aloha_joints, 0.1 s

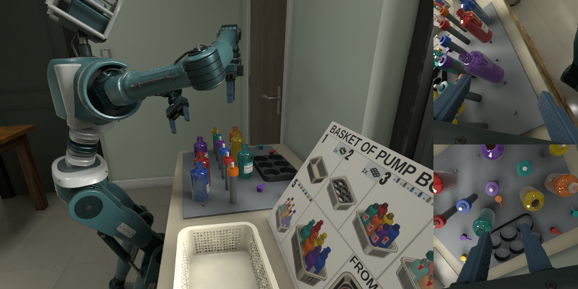R joints 110 61 -88 103 -76 107 -91, 424 -307 1096, 0 0 -100, 70 71 0, 36. L joints 78 33 -88 113 -67 45 -98, 330 -67 969, -27 -75 -60, -40 65 -64, 84. Torso joints 382. Base. Camera -114 -1010 1241, 52 78 -34, 82 -57 -4
[1.359, 0.579, -1.544, 1.976, -1.177, 0.792, -1.705, 0.76, 1.912, 1.072, -1.528, 1.802, -1.323, 1.864, -1.591, 0.32, 0.382, 0.000, 0.000, 0.000]

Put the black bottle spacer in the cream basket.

[1.262, 0.570, -1.541, 1.990, -1.192, 0.658, -1.682, 0.76, 1.895, 1.075, -1.541, 1.760, -1.352, 1.849, -1.529, 0.32, 0.382, 0.000, 0.000, 0.000]
